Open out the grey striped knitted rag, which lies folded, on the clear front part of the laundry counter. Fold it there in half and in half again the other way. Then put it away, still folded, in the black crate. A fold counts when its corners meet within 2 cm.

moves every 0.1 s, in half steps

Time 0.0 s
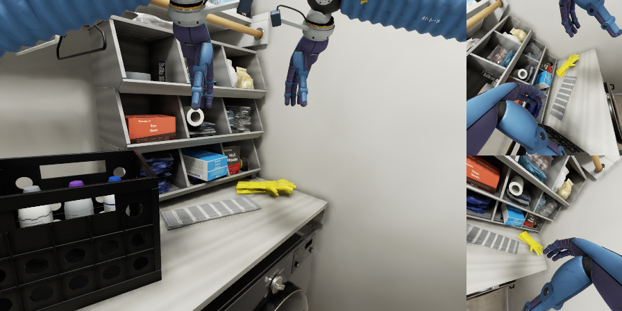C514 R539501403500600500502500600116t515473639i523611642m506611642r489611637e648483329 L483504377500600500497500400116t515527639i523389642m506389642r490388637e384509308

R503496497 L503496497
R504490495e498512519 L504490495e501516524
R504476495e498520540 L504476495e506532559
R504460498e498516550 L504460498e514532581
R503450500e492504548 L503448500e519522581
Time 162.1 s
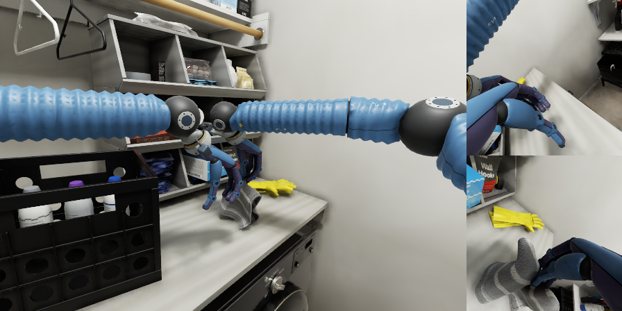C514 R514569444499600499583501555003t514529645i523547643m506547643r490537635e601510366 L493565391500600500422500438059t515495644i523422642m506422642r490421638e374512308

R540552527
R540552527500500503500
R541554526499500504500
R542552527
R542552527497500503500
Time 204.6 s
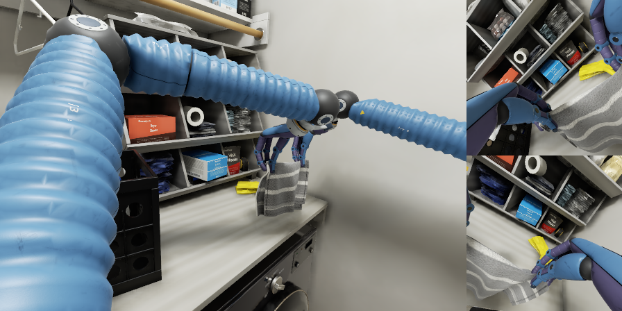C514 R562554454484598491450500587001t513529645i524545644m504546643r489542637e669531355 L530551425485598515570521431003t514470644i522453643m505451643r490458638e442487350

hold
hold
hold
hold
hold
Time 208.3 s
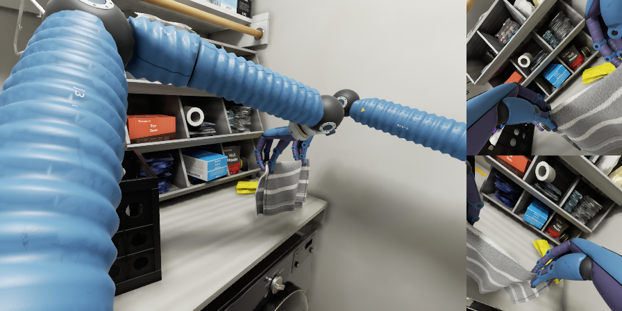C514 R563553454486598490439500579001t513529645i524545644m504546643r489542637e668532356 L530551424480596521567529432003t514470644i522453643m505451643r490458638e445480346

hold
hold
hold
hold
hold
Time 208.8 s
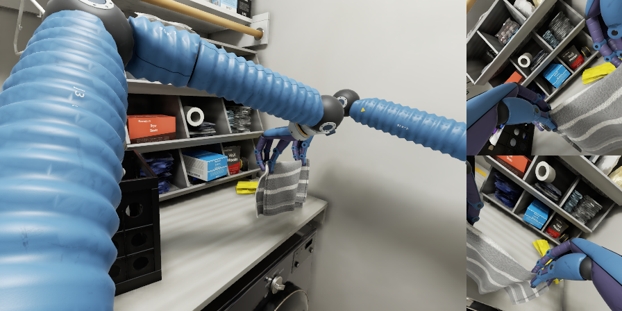C514 R563553454486598490439500579001t513529645i524545644m504546643r489542637e668532356 L530551424480596521567529432003t514470644i522453643m505451643r490458638e445480346

hold
R501496498501500496500 L495496496499500504500
R501494498502500491500 L495496496496502507500
R498494499504502485500 L497496495495504509500
R497494500505502481500 L497496495495504512500
R498494499505502481500 L497496495495504512500
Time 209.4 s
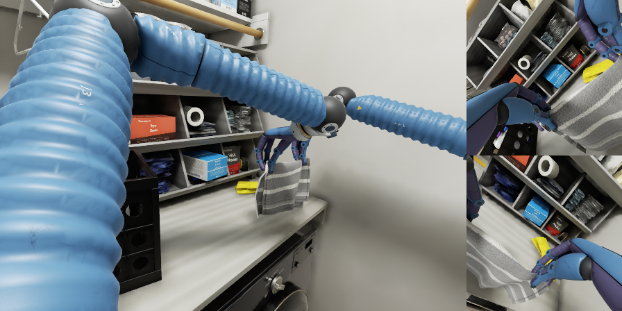C514 R563552455495600492440503580001t513529645i524545644m504546643r489542637e665528357 L529551424474595519563532429003t514469644i522453643m505451644r490458638e448479346

R498494499504500485500 L495498496495502512500
R500494500503500490500 L495498496495502509500
R502498501502500491500 L497498495498502506500
R503498500 Lm500514492
hold
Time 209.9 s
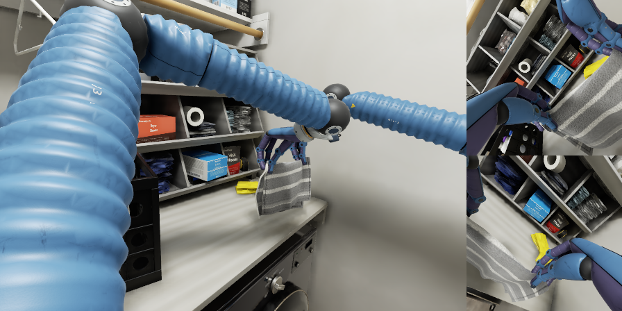C514 R563552455503600494441507580001t513529645i524545644m504546643r489542637e663525357 L529551424467593517560534427003t514469644i522452643m505451644r490458638e451478347

hold
Lt504458491
hold
hold
hold
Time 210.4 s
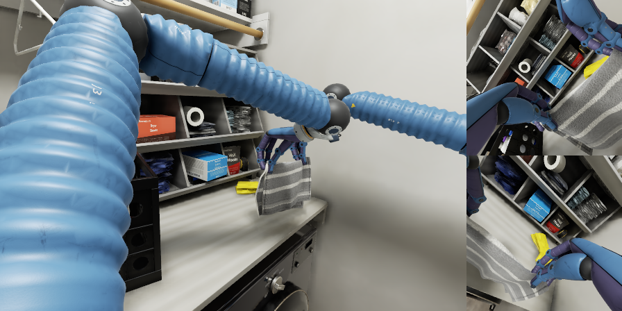C514 R563552455503600494441507580001t513529645i524545644m504546643r489542637e663525357 L529551424467593517560534427003t515469644i523452643m506451644r490458638e451478347

Li495523487
hold
hold
hold
hold
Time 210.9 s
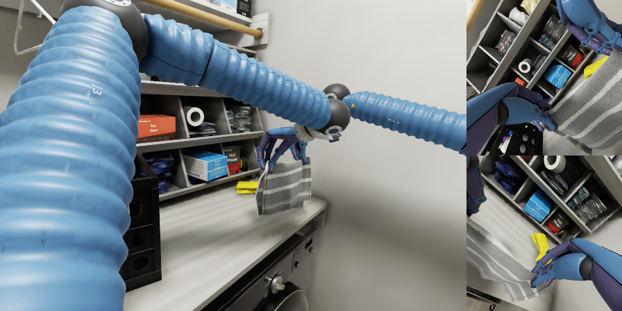C514 R563552455503600494441507580001t513529645i524545644m504546643r489542637e663525357 L529551424467593517560534427003t515469644i523452643m506451644r490458638e451478347

R498502499496502505500 L492488501499502502500
R494506498490504512500 L488478505497506500500
R490512497484506520500 L485466511496510502500
R485518496478508526500 L483458514496512502500
R481520495475508531500 L483454517495514503500e488494490
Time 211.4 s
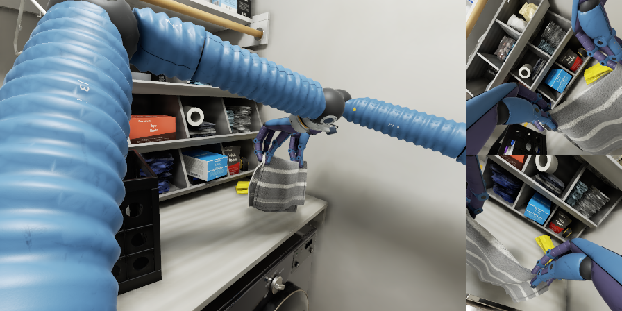C514 R560555453487597481443508582001t513529645i524545644m504546642r489542637e663530358 L527544427467593516554533422003t515469644i523452643m506451644r490458638e448477345

R479520493476508532500 L485452519495514503500e488494490
R479520491478508533500 L486454520495514503500e489498494
R478520489479510535500 L489458520493514502500e490502500
R475522487479510535500 L492460519493512502500e494504501
R473520488482508534500 L492460519492512501500e497504503
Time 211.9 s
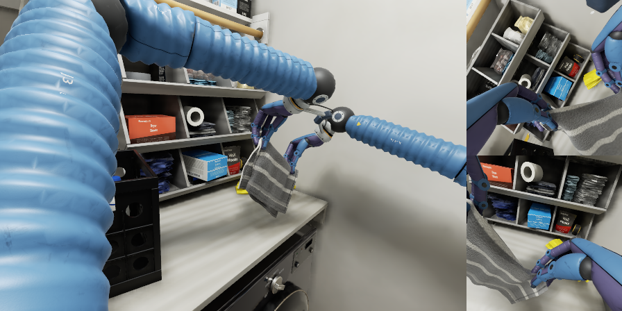C514 R553560451460585467447508584001t513530645i524545644m504546643r489542637e667544359 L525535432466593515544529415003t515469644i523452643m506451644r490458638e445475342

R476520488485508531500 L490466518493510502500
R480514489487508525500 L490470515494510501500
R485512490490504518500 L492478509
R488508493494502513500 L495482503497504500500
hold
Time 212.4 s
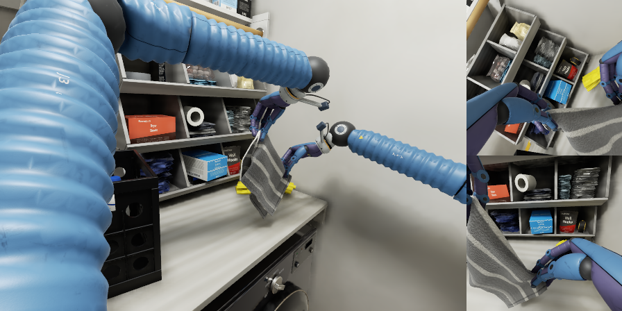C514 R548563449441571461450506586001t513530645i524545644m504546643r489542637e669555359 L523529436466593512537525411003t515469644i523452643m506451643r490458638e444475342

R497502497 L497492497
L495492496501500498500i494524487
hold
hold
Lt503458491m499515492
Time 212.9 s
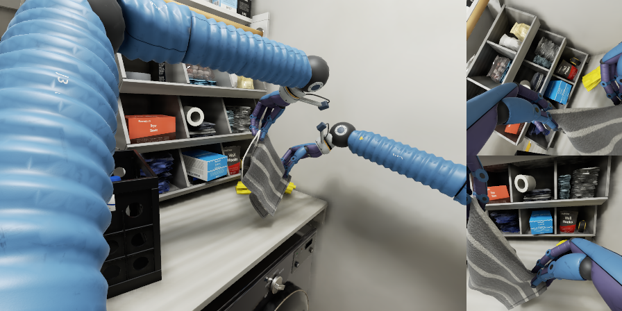C514 R548563449440570461450506586001t513530645i524545644m504546643r489542637e669555359 L523529436466593512537525410002t516469644i525453643m507451643r490458638e444475342

hold
hold
Rt504538493i493479488m502489494r500501500
Rt503519498i497494494m502501497r500511501
Rt502491501i501518499m502518500r500525502
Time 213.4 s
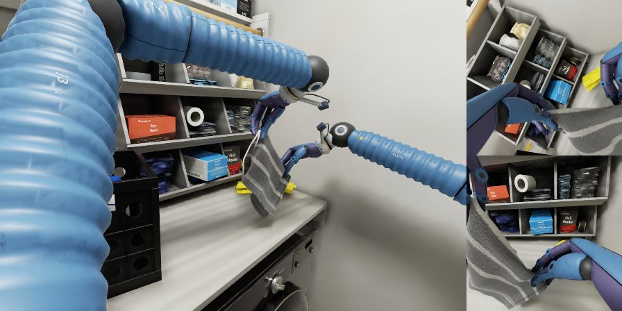C514 R548563449440570461450506586003t514532645i525549644m506550642r489548638e669555359 L523529436466593512537525411002t516469644i525453643m507451644r490458638e444475342

Rt501475499i500525499m500531500r500534500
Rt501469498i500523499m500527499
Rt500480497i498518499m500515499
Rt500494499i498509500
Ri499504500
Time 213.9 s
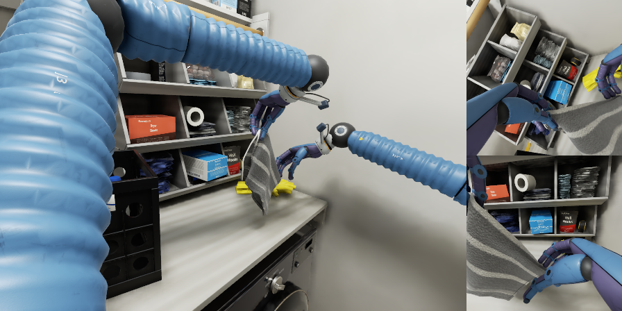C514 R548564449441570461450506586060t515504643i523578642m506579642r489578638e669556359 L523528436466593512537525411002t516469644i525453643m507451644r490458638e444475342

hold
Rt500501500
hold
hold
R500492497
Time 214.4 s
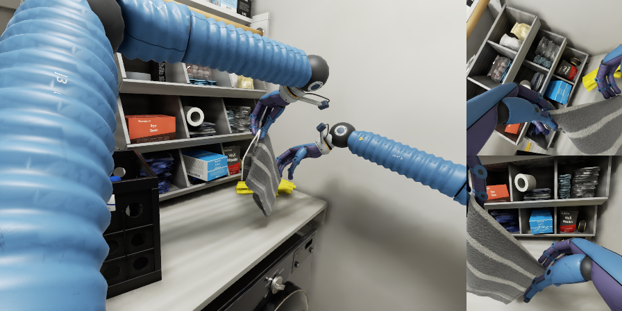C514 R548564449441570461450506586059t515505643i523578642m506579642r489578638e669556359 L523528436466593512537525411002t516469644i525453643m507451644r490458638e444475342

R503490500
R507486504
R509482505
R511480506
R512478507
